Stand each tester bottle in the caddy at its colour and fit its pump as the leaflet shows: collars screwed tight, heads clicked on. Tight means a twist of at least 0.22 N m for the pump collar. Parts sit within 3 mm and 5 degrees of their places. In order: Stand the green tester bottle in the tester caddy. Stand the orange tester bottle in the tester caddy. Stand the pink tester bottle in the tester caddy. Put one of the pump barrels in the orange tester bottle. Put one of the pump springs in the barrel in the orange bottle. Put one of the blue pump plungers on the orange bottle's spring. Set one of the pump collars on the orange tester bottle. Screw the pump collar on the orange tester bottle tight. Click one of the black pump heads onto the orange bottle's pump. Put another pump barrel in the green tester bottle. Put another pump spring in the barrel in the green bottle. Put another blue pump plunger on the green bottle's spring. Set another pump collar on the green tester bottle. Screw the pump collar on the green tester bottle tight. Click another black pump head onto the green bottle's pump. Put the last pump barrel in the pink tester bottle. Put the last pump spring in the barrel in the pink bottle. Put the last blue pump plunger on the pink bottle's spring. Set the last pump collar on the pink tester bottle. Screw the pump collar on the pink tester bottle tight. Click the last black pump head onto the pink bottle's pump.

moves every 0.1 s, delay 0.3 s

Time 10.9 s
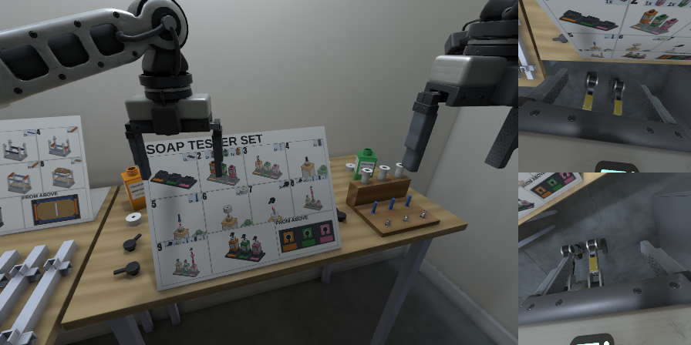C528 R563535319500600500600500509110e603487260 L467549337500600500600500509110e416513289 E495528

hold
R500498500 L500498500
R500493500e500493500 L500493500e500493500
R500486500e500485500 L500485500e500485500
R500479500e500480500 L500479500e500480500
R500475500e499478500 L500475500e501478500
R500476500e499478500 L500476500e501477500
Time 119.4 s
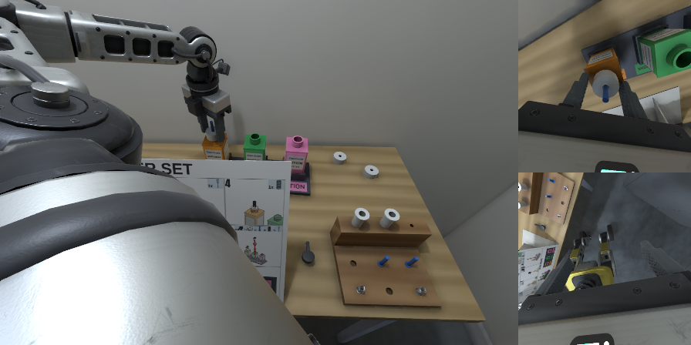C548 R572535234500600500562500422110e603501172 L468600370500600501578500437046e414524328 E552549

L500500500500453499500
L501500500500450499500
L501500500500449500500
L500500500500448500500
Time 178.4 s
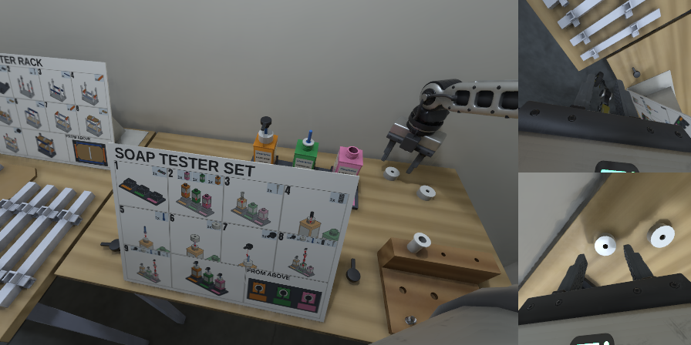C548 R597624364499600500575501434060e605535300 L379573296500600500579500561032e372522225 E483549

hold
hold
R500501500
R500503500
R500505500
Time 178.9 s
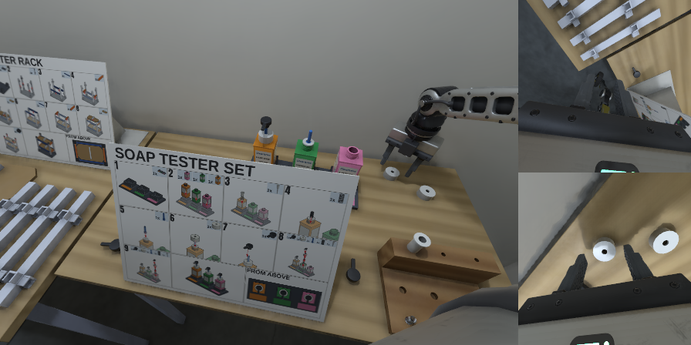C548 R597625364499600500575501434060e604536301 L379573296500600500579500561032e372522225 E483549

R500505500500500499500
R499505500
R499505500
R500505500
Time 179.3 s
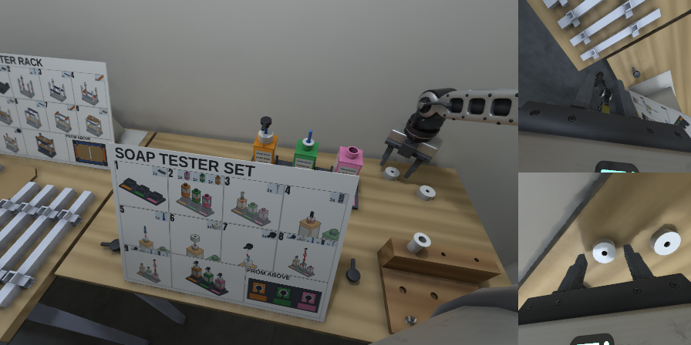C548 R597627364500600500575500434060e604536302 L379573296500600500579500561032e372522225 E483549

R500506500
R500506500
R500506500
R500504500
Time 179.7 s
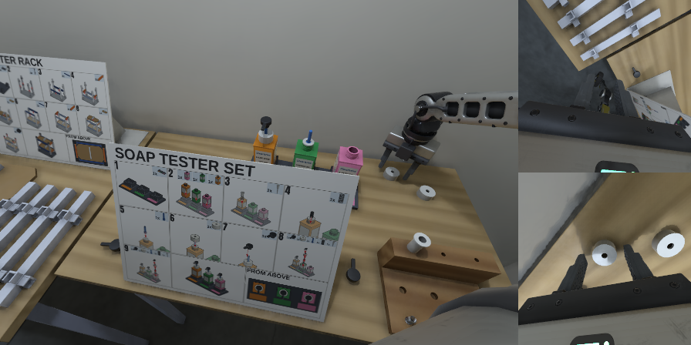C548 R597630364500600500575500434060e603537302 L379573296500600500579500561032e372522225 E483549

R500502500
R500501500
hold
R500500500499500500460
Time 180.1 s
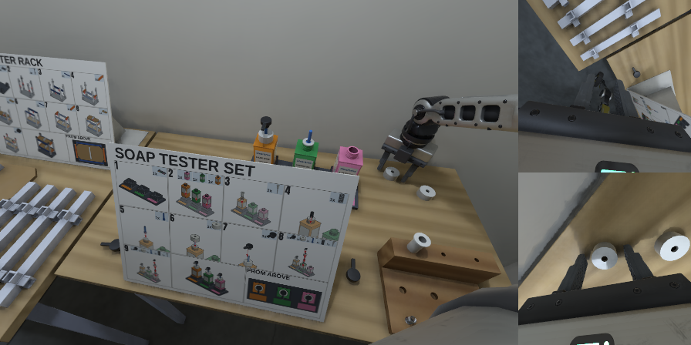C548 R597631364500600500575500434060e602538303 L379573296500600500579500561032e372522225 E483549

R500500500499500500460
R500500500500500500460
R500500499500500500490
R500500500500500500490
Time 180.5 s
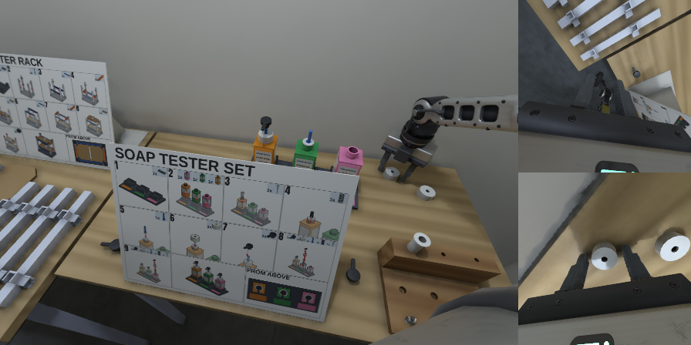C548 R597632364500600500575500434037e602539303 L379573296500600500579500561032e372522225 E483549

R500500500500500500490
hold
hold
hold
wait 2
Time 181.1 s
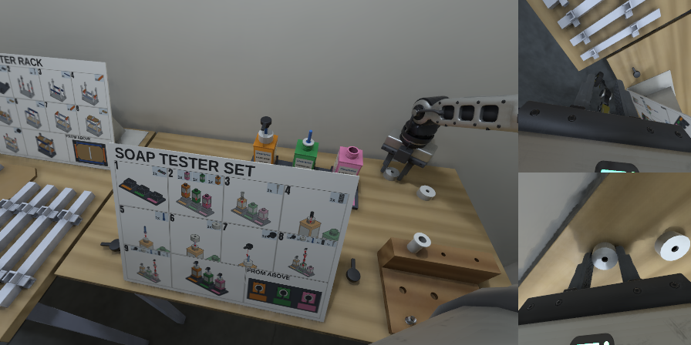C548 R596632364500600500575500434038e602539303 L379573296500600500579500561032e372522225 E483549

R498489500500498500500
R495477500500496500500
R487466500500492500500
R478460500500488500500
R472458499500486500500
R470458498500485500500
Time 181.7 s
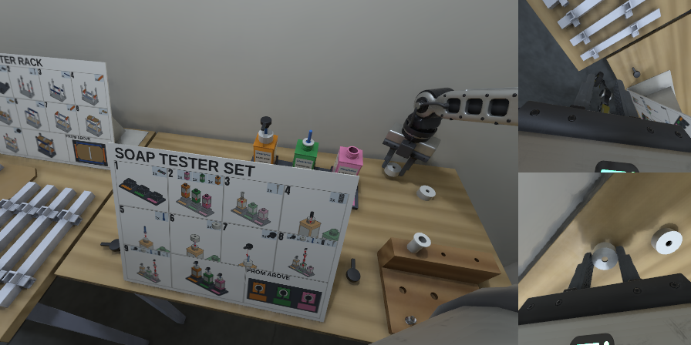C548 R594623364500600500579500439038e605534301 L379573296500600500579500561032e372522225 E483549

R468459499499485500500e499484501 Le500500499
R466461499499485500500
R464463499500485500500
R462465499500485500500
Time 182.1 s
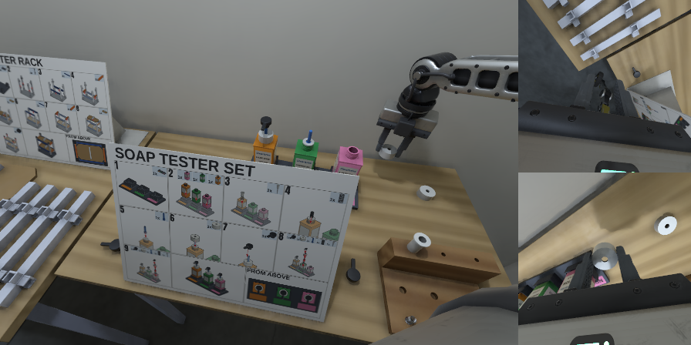C548 R581604363501600501591500458038e606528299 L379573296500600500579500561032e372522225 E483549

R459467499499485501500
R455471499499485501500
R453478499500485500500e479486516
R451484499500485500500e476487517
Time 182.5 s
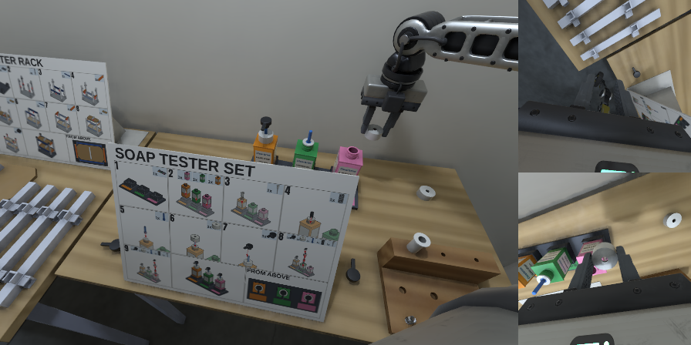C548 R564588363500600500598500480038e603523303 L379573296500600500579500561032e372522225 E483549

R451490498500485500500
R452497498500486500500
R460506499500488501500
R471512499500490501500
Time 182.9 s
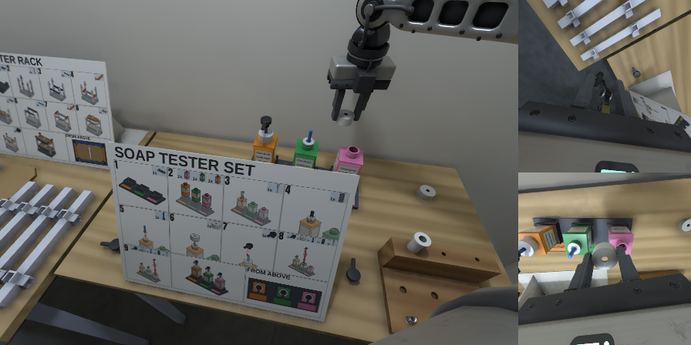C548 R542580362500600500600500504038e592518310 L379573296500600500579500561032e372522225 E483549

R485514500
R496513501
R500508500
hold
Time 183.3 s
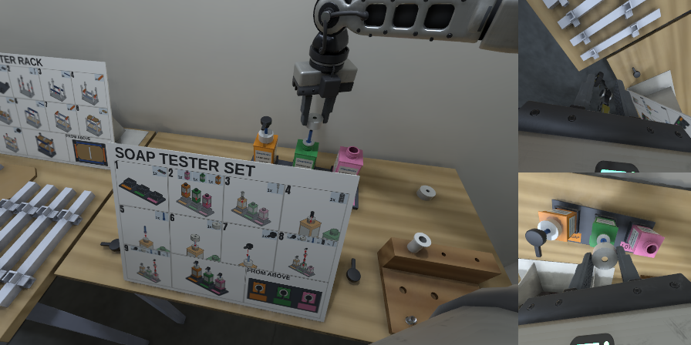C548 R529583362500600500598500518038e585518315 L379573296500600500579500561032e372522225 E483549

R500500500
hold
hold
R500502500
R501504500
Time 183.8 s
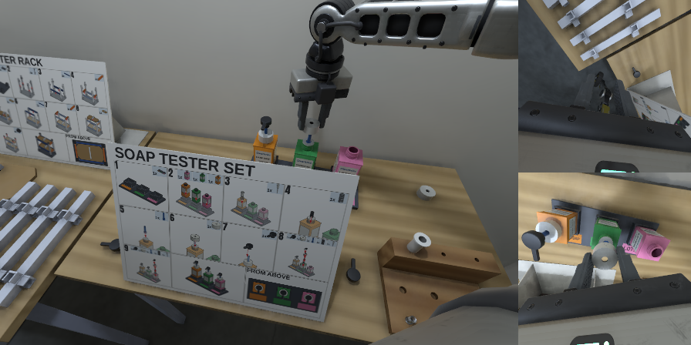C548 R529586362500600500598500517038e584520316 L379573296500600500579500561032e372522225 E483549

R501505500
R501504500
R501504500
R500505500
R500505500
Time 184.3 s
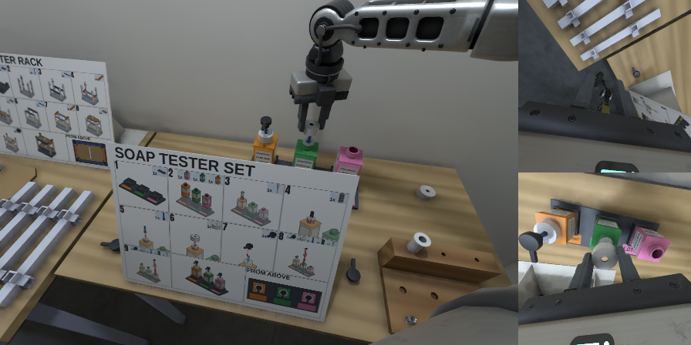C548 R529588362500600500598500517038e584521316 L379573296500600500579500561032e372522225 E483549

R501504499
R501504499
R500504500
R500504500
